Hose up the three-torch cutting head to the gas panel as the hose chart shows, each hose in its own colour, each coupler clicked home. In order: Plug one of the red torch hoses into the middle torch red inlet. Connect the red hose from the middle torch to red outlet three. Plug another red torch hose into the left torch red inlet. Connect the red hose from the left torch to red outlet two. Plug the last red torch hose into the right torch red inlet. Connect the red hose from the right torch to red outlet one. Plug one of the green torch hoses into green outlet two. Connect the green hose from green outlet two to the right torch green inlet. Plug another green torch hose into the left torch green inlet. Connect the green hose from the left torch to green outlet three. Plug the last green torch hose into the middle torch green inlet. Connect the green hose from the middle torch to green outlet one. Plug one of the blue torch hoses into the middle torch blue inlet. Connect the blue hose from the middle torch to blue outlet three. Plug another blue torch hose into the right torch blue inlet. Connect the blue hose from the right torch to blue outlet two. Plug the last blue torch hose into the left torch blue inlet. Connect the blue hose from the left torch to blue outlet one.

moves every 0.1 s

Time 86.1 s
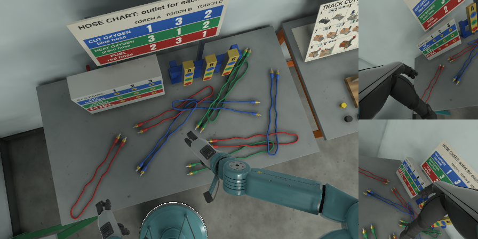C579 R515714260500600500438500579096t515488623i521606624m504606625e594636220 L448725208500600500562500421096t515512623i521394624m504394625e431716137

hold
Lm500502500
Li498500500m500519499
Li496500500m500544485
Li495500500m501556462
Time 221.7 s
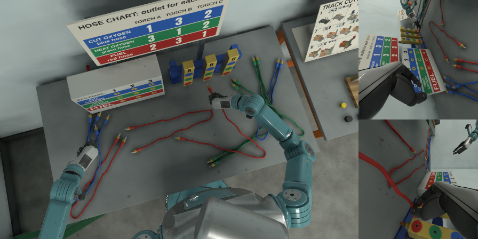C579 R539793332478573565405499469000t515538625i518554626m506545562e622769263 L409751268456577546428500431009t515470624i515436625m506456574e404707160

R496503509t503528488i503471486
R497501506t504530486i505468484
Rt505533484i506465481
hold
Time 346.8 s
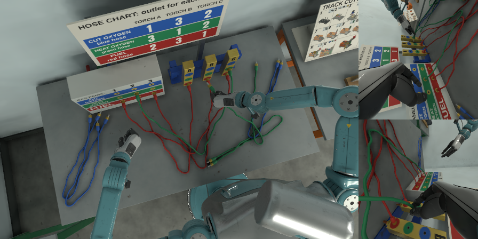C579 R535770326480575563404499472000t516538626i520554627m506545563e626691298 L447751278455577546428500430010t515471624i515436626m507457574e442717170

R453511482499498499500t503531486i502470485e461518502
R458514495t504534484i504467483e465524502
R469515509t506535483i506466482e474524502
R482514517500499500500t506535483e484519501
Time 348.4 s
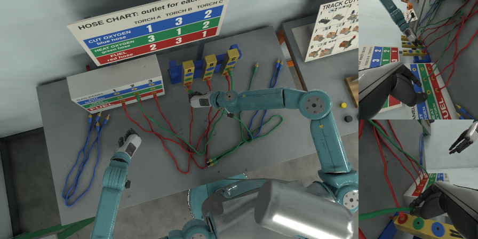C579 R516779329480576562405500469000t515538626i527548625m506545562e609704299 L447751278455577546428500430010t515471624i515436626m507457574e442717170

Rt501521494
Ri495487494
Rt505519494i499483493
hold
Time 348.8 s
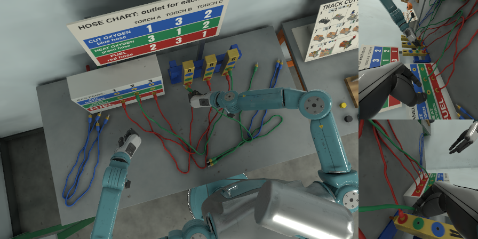C579 R515779329480576562405500469000t508543624i516554626m506545563e609704299 L447751278455577546428500430010t515471624i515436626m507457574e442717170

hold
hold
hold
hold
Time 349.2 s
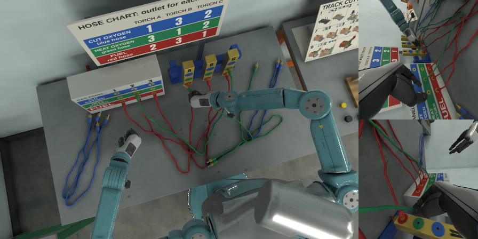C579 R516779329480576562405500469000t508542624i516553626m506545563e609704299 L447751278455577546428500430010t515471624i515436626m507457574e442717170

hold
R499500500500503500500
R498499500500506500500e500506501
R497499499500511500500
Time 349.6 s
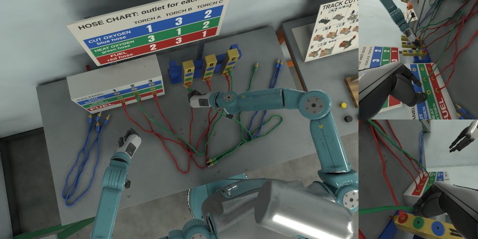C579 R515779329482576562404500472000t508542624i516553626m506545563e608705299 L447751278455577546428500430010t515471624i515436626m507457574e442717170

R496500500499516500500e494512500
R495501500499518500500e488511498
R494501500499518500500e484509496
R494500500500518500500e484508495
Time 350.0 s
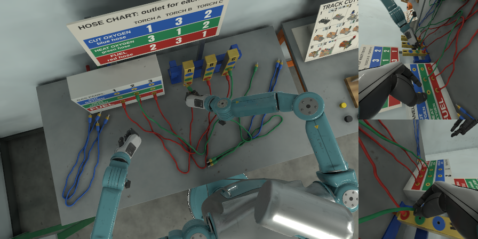C579 R514779329498577564400500497000t508542624i516553626m506545563e604709299 L447751278455577546428500430010t515471624i515436626m507457574e442717170

R495500500500517500500e483511495
R495500501500517500500e485515495
R496500501499516500500e485516495
R497501500499512500500t509519494i504480492e489515496
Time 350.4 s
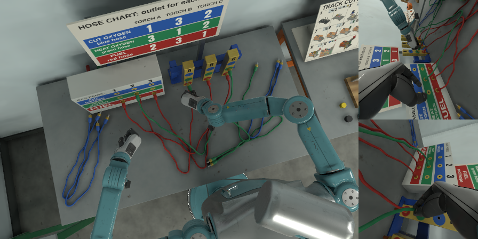C579 R513779329514578561402500522000t508542624i517552626m506545563e598715297 L447751278455577546428500430010t515471624i515436626m507457574e442717170

R498500500500508500500t508517495i503482493
hold
hold
Rt508517494
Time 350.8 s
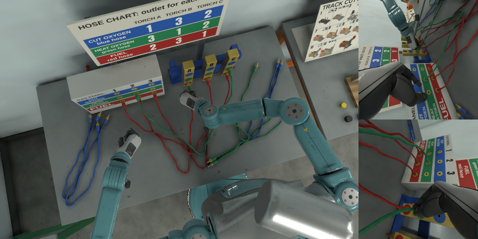C579 R512779329518578560404500529000t508542625i517553626m506545563e596717296 L447751278455577546428500430010t515471624i515436626m507457574e442717170

hold
hold
hold
hold
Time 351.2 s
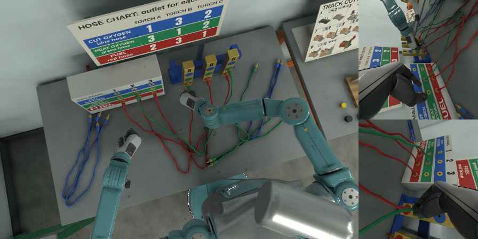C579 R512779329518578560404500529000t509542625i517552626m506545563e596717296 L447751278455577546428500430010t515471624i515436626m507457574e442717170

R503499502e503504502
R506498503e508507504
R506499502e508508504
R503499501e504507502
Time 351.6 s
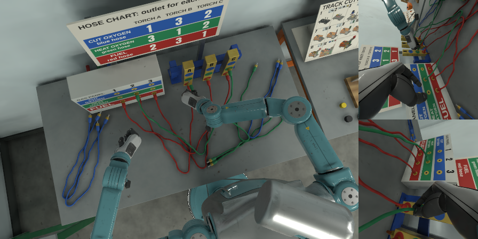C579 R514779330518578560404500529000t509542625i517552626m506545563e598719297 L448751278455577546428500430010t515471624i515436626m507457574e442718170

R500500503e502507501
R498500506e500508500
R498501506e498508499
R499500505e499507499
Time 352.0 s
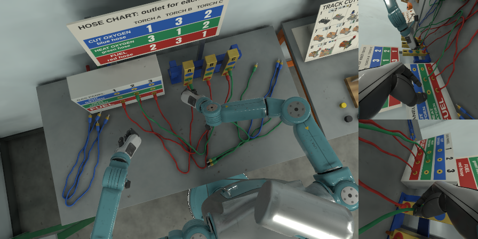C579 R514779331518578560404500529000t509542625i518552626m506545563e599722297 L447750278455577546428500430010t515471624i515436626m507457574e442718170

R500499505t508521493i503479491e500504500
R500500505t508524491i503476489
Rt508527489i504474487
Rt509530487i505471485
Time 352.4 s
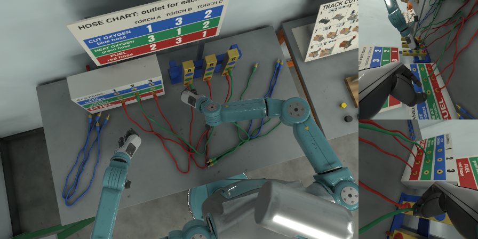C579 R514779332518578560404500529000t509542625i518551626m506545563e599723297 L448751278455577546428500430010t515471624i515436626m507457574e442717170

Rt509533485i505469483
Rt510534484i506467481
R501499501
R502499497e503504501
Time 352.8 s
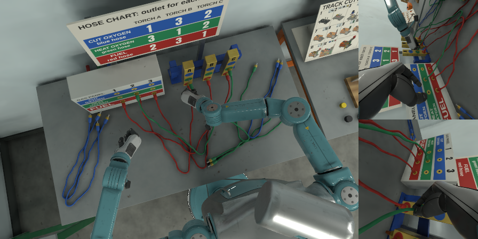C579 R514779331518578560404500529000t509542625i517551626m506545563e599723297 L447751278455577546428500430010t515471624i515436626m507457574e442717170

R502500497e502505501
Rt510531486i506469483e501503500
R500500499t509524491i504476489m500500499
Rt508517495i503483493
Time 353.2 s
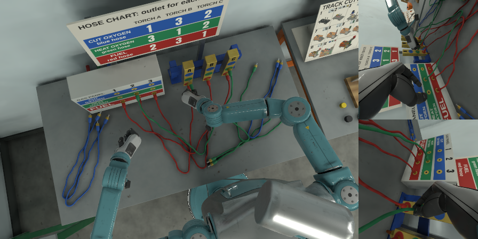C579 R514779331518578560404500529000t508542625i517552626m506545562e600724297 L447751278455577546428500430010t515471624i515436626m507457574e442717170

R500500499
Rt508517494
hold
hold
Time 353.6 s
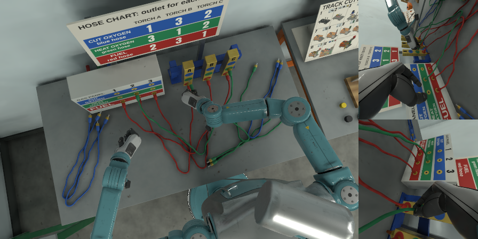C579 R514779330518578560404500529000t508542624i516552626m506545562e600724297 L447751278455577546428500430010t515471624i515436626m507457574e442717170

Rm500500501
hold
R499501500e500505500
R499502500e499509499
R499502502e499509499
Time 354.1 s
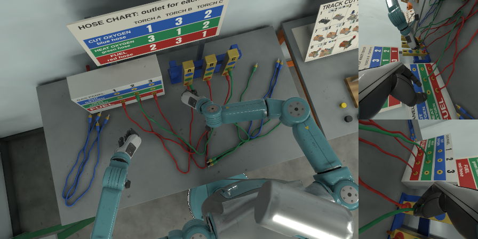C579 R514779330518578560404500529000t508542624i516552626m506545563e600726297 L447751278455577546428500430010t515471624i515436626m507457574e442718170

R499500503e499507499
R499500504e499507499
R499500504e499506499
hold
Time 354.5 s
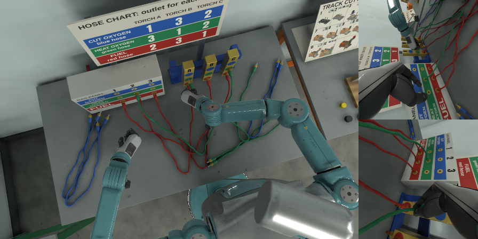C579 R514780332518578560404500529000t508542624i516552626m506545563e600729297 L447751278455577546428500430010t515471624i515436626m507457574e442717170

Rt508519494i503481492
Rt509522492i504478490
R500500501
Rt507517494i501482492
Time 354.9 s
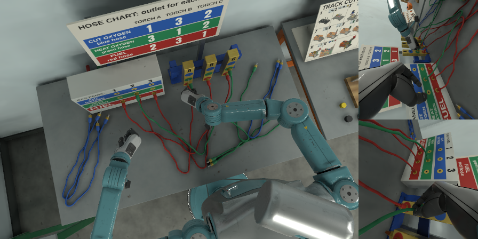C579 R514780332518578560404500529000t509542625i518552626m506545563e600729297 L447751278455577546428500430010t515471624i515436626m507457574e442717170

Ri502482493
R498499501499502499500t507519494i502481492
R495498502497506499500t507518494i501482493e488506494
R493497504497507499500t508521493i503480491e485509492
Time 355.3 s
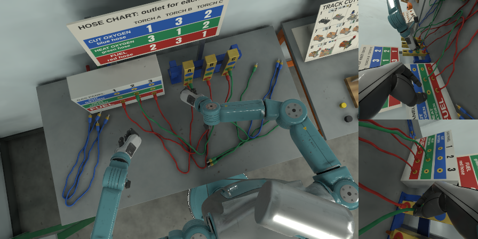C579 R513779332521579558405501532000t509541625i517551626m506545563e598730295 L448751278455577546428500430010t515471624i515436626m507457574e442718170

R495499508498505499500t509524491i504477489
R497499511t508528489i503474487
R497500513t509530487i505471485
R498500514t510533485i506469483
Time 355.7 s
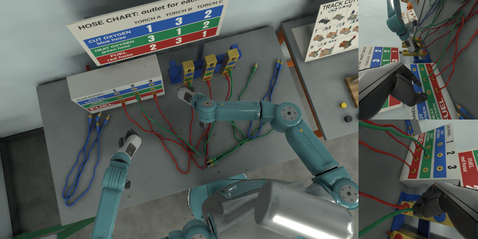C579 R511779334524580555407503536000t509542625i518551626m506545563e594731293 L448750278455576546428500430010t515471624i515436626m507457574e442718170

R498500513t510534484i506468482
R500500508
R503500499
R504500494
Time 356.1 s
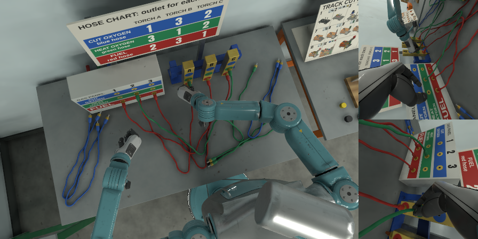C579 R511779335524580555407503536000t509542625i517550625m506545563e594731293 L448750278455576546428500430010t515471624i515436626m507457574e442718170

R503501494
Rt509529488i505473486m500500499
Rt509528488
Rt510531486i506470484
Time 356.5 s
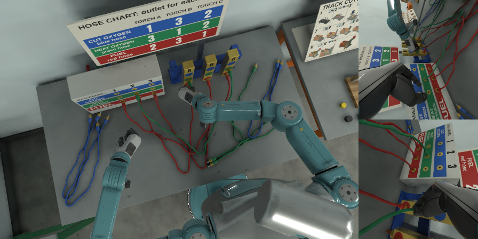C579 R512779334524579556407503536000t508542625i517551626m506545562e595732294 L447751279455577546428500430010t515471624i515436626m507457574e442718171

Rt510534484i506467481
R499500497t510531485i506469483m500500501
R498500498t509517493i503483492m500499504
R498500499t507497499i499505500m500498509
Rt507488500i498513500m500500508
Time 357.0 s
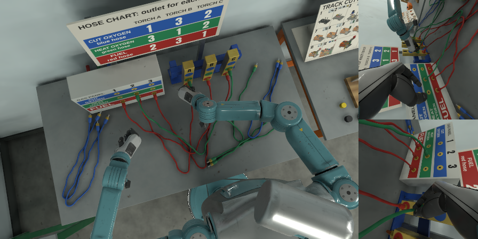C579 R512779334524579556407503536000t508541624i517552626m506544566e595732294 L447751278455577546428500430010t515471624i515436626m507457574e442718170

Rt508486500i498514499m500500506
Rt510487500i498514499m500500505
Rt504494500i499506500
Rt500499500i500501500m500500502
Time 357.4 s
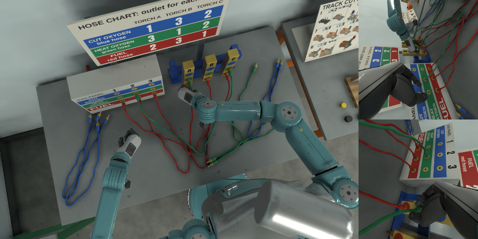C579 R511779334524579556407503536013t517527624i515566625m507544574e595732294 L447751278455577546428500430010t515471624i515436626m507457574e442718170

Rt498502501i500498501
hold
R499495498
R498489494t500501500
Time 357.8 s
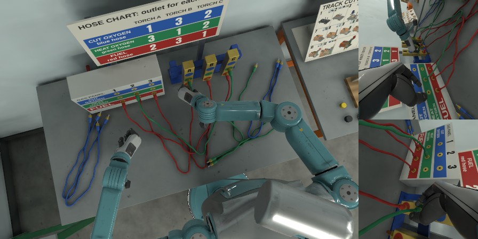C579 R511778333524580556407503536010t515529625i515565626m507544574e595731294 L447751278455577546428500430010t515471624i515436626m507457574e442718170

R504480492
R514473492501501500500
R531479503e531487515
R548491517502502500500
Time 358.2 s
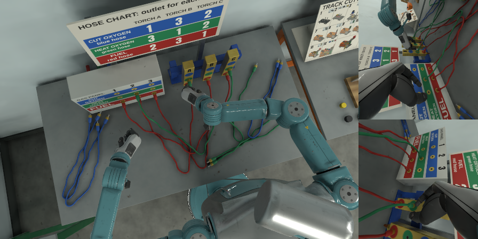C579 R517769331524579557407502537010t515530625i515565626m507544574e601727297 L447751278455577546428500430010t515471624i515436626m507457574e442718170

R558498526502502500500
R560499527502502500500
R560499526502502500500e557498507
R560501525503502500500e557498502
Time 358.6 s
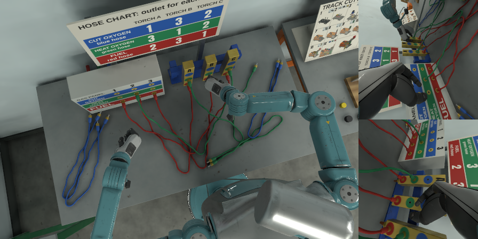C579 R542769342525577559408500539010t515530625i515565626m507544574e625727303 L447751278455577546428500430010t515471624i515436626m507457574e442718170

R561505526503502500500e556500498
R561511526502502500500e554504493
R558521526502502500500e548508490
R554531525503502500500e541512487
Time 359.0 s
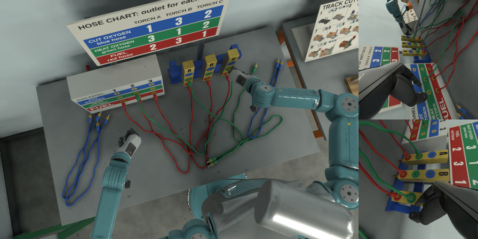C579 R567773353526575561409498541010t515530625i515565626m507544574e647728300 L448751278455577546428500430010t515471624i515436626m507457574e442717170

R548541523503502499500
R542544521503502500500
R532544514502502500500
R521539508503502500500
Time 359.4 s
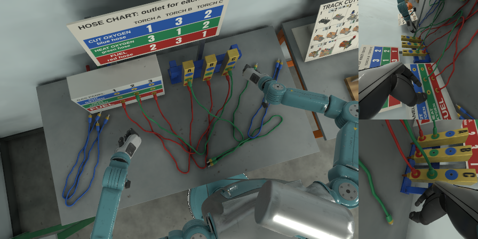C579 R584788361528573563410497544010t515530625i515565626m507544574e658736295 L447751278455577546428500430010t515471624i515436626m507457574e442717170

R510529503
R504520501501501500500
R501510501
hold
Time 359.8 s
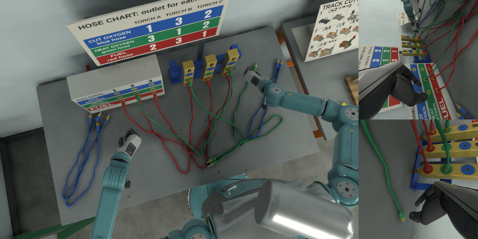C579 R588800363529571564411496545010t515530625i515565626m507544574e658742293 L447751278455577546428500430010t515471624i515436626m507457574e442717170

hold
R504508503
R507516507
R507523507
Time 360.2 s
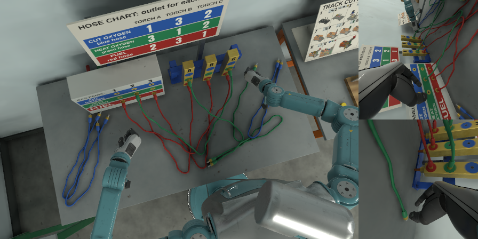C579 R589803364529571564411496545010t515530625i515565626m507544574e658743293 L447751278455577546428500430010t515471624i515436626m507457574e442717170

R504525505e494510499
R502520503
R500513502
hold
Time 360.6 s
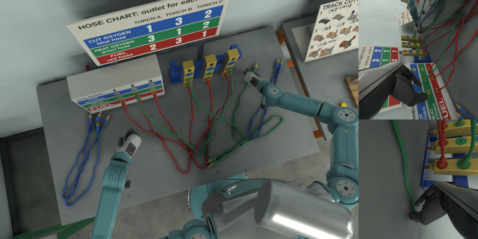C579 R590811366529571564411496545010t514530625i515565626m507544574e656747292 L447751278455577546428500430010t515471624i515436626m507457574e442718170

R500502500
hold
Rt502506500i501494500
R500501500
Rt502506500i501494500
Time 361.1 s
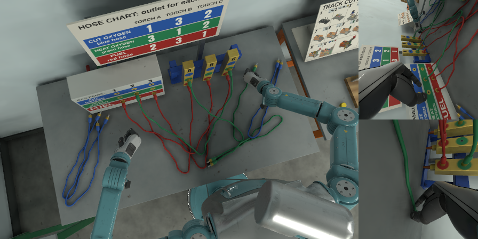C579 R590811366529571564411496545007t513531625i515562626m507544574e656747292 L447751278455577546428500430010t515471624i515436626m507457574e442718170

Rt502506500i501494500
Rt502506500i501494500
Rt501506500i500493500
Rt501506500i501492499
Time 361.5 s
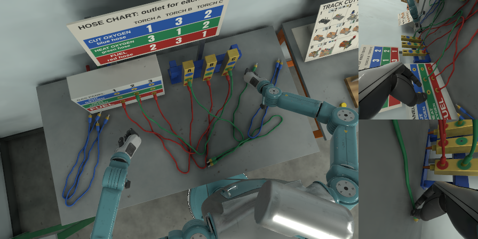C579 R590811366529571564411495545000t514537625i516557627m507544574e656747292 L447751278455577546428500430010t515471624i515436626m507457574e442718170

Rt501509499i501491498
Rt502511497i502490497
R501502500500500500500t503523491i504478491m500500497
Rt505533484i507467484
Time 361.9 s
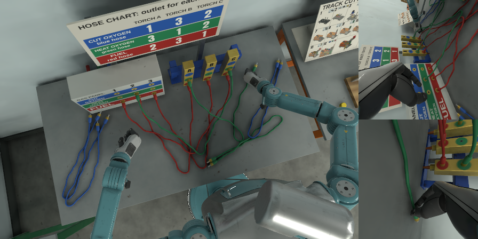C579 R590811366529571564411495545000t514538626i516556627m507544574e656747292 L447751278455577546428500430010t515471624i515436626m507457574e442718170

Rt505536482i507464481m500500497
Rt505536483m500500497
Rm500500497
Rm500500497
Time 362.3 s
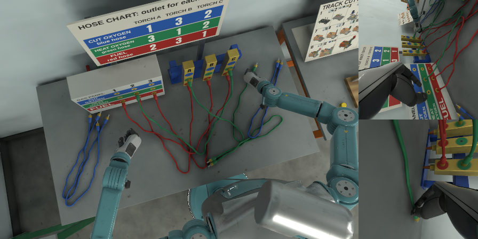C579 R590811366529571564411495545000t514539625i516555627m507544570e656747292 L447751278455577546428500430010t515471624i515436626m507457574e442718170

Rm500500497
Rm500500497
R501497501m500500497
R502491501m500500497
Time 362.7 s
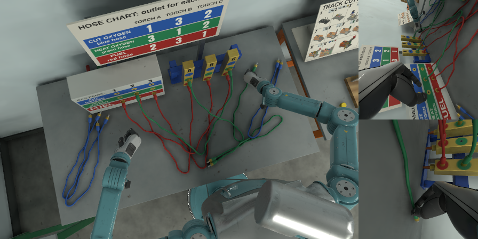C579 R590811366529571564411495545000t514539625i516555627m507544566e656747292 L447751278455577546428500430010t515471624i515436626m507457574e442718170

R504480501500496500500t504531486i506469485m500500497
R505471499500492500500t503524491i504476490
R504462489500487500500t502519493i503480493m500501498
R501457477499483499500t502520493
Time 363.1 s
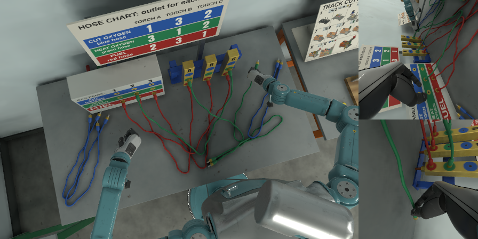C579 R592802365524571566408495538000t514538626i516555627m507544563e663739292 L447751278455577546428500430010t515471624i515436626m507457574e442718170

R500455468499480499500t502522492i503478491e531461492
R500455464499480499500t502526490i502476490e529460489
R500456463499480499500t502529488i503473488e527461486
R497457463498480499500t504531486i505470485
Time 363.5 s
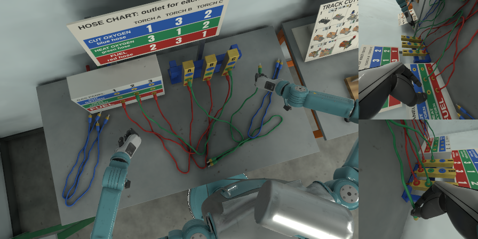C579 R591781350503571570400497508000t514538626i516555626m507545562e675723287 L447751278455577546428500430010t515471624i515436626m507457574e442718170

R493457462498480500500t505534484i507467483
R487458461499480500500t505536483i507465482
R478466462499480499500
R467477465499480499500
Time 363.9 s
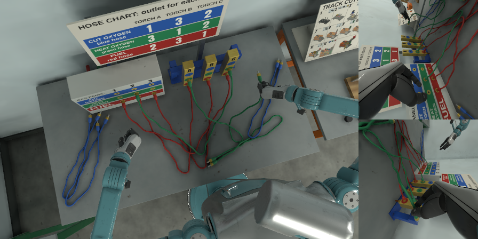C579 R585764334484572568402498479000t514539625i516555626m507545562e680710283 L448751278455577546428500430010t515471624i515436626m507457574e442718170

R457493474499480499500
R451509485499480499500t505535483i507466482e461485526
R450516492499481498500t504528489i505473488e455495529
R451516494500482499500t503521492i503480492e460512525
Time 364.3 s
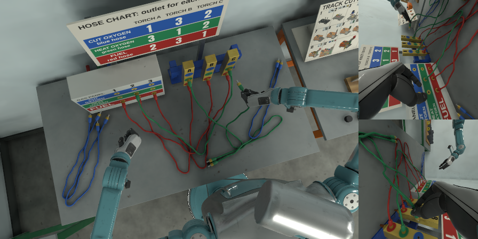C579 R568765327469573561411499455000t514539625i516555626m507545562e666704292 L447751278455577546428500430010t515471624i515436626m507457574e442717170

R465511494500487500500t503523491i504477491e472519517
R485505497500494500500t503526489i504474488e488511507
Rt501528488i501473487e498502501
Rt502520493i502480493
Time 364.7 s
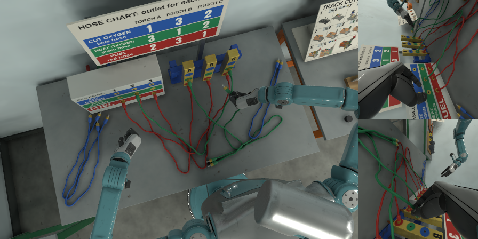C579 R556768325461573556418500443000t514539625i516555627m507545562e659709297 L447751278455577546428500430010t515471624i515436626m507457574e442717170

Ri503481493
R500500500
hold
Ri504480493 B500502500
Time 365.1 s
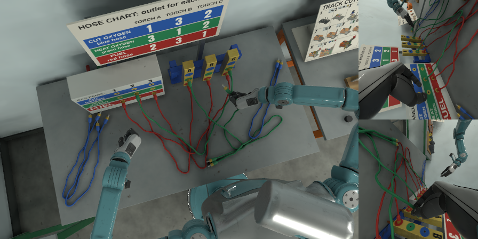C579 R556768325461573556418500443000t514539625i516556627m507545562e659709297 L447751278455577546428500430010t515471624i515436626m507457574e442717170

B500508500
B500519500
Rt499520493 B500531501
R497500499 B500542501
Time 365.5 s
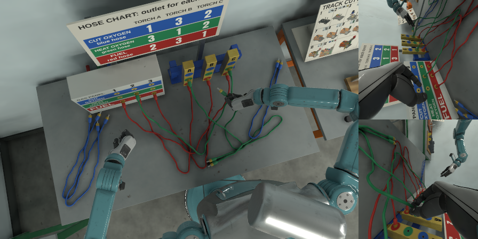C579 R549768323460573556418500442000t519538626i525553627m507545562e651709295 L441750276455577546428500430010t515471624i515436626m507457574e434717168

Ri495483493 B500550501
B500557501
B500562502
B500564502
